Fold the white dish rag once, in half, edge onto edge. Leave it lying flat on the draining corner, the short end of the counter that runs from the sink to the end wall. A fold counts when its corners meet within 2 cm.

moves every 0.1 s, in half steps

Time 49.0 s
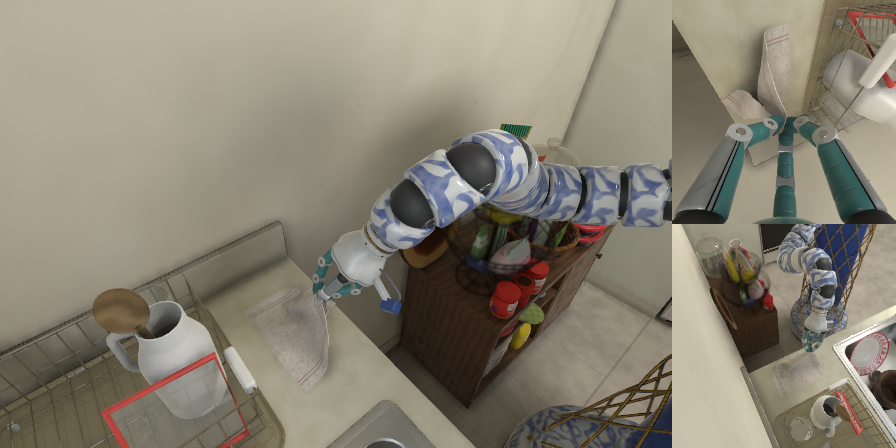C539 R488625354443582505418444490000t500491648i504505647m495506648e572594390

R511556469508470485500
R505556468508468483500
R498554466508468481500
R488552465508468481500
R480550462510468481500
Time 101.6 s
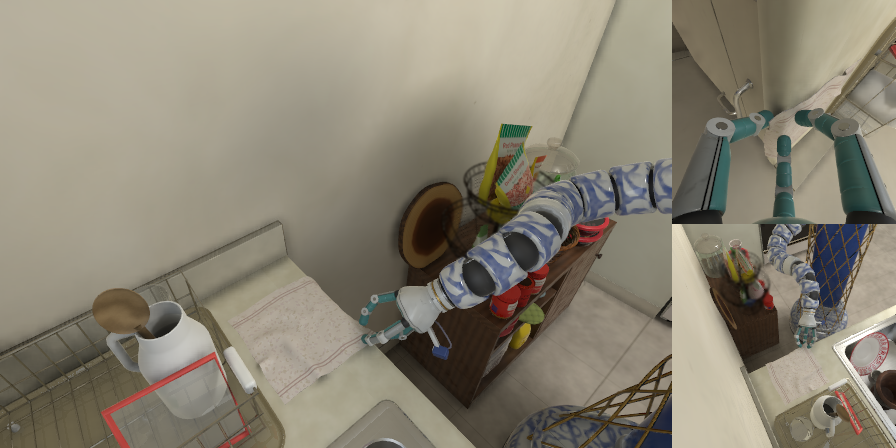C539 R509662360421561496439421497028t500479646i519511646m481511646e609628411

R504496498t500504500i496497500m504498500
R504496500t500504500i496497500m504498500
R506494499t500504500i496497500m504497500
Rt500504500i496498500m504497500
R504496498t500504500i496498500m504497500
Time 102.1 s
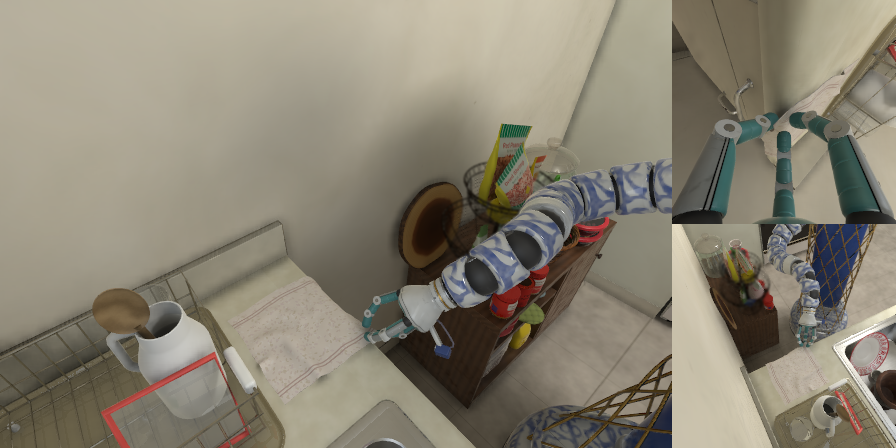C539 R510661360421561496439421497015t500485646i513508646m486508647e609628411

R504496498t500504500i496498500m504498500
R506496499t500504500i496497500m505498500
R506496499t500504500i496497500m505498500
R504496496t500504500i496497500m505497500
Rt500505500i495497500m505497500
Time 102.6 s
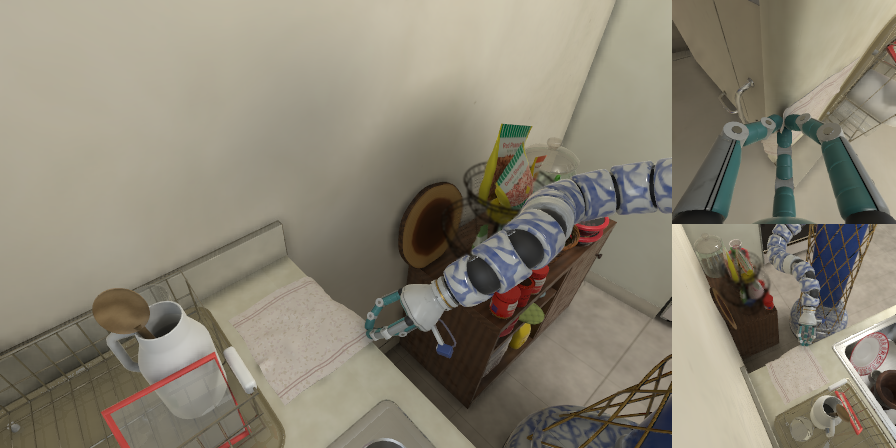C539 R511661360421561496439421497003t500490647i508505647m493505647e610628412

R502496496i495497499m505496499
Rt500502499i494496499m506495499
R502498498i493495498m507495498
Rt500514493i485490490m515490490
Rt500525486i474484478m527484477
Rt500533478i466480466m535480465
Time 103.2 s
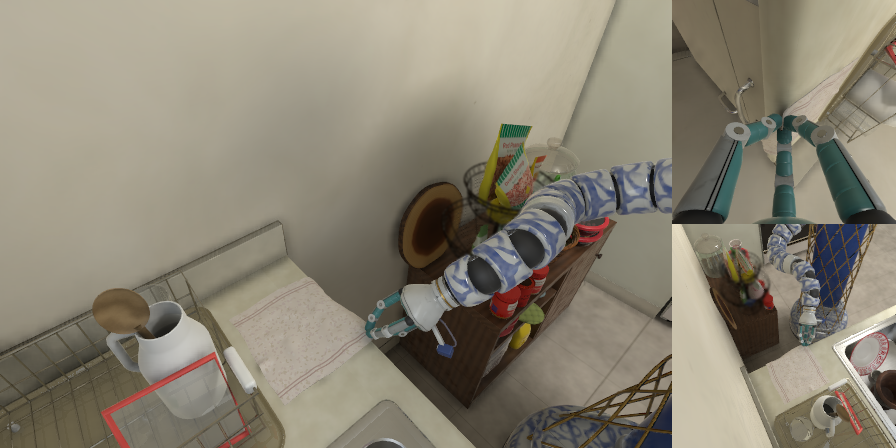C539 R511661360421561496439421497000t500490648i505504648m495504648e610628412

hold
R502494498t500531479m534479466
R500486498500500498500
R498472496500500496500
R497454494503502492500
R495440491503504490500
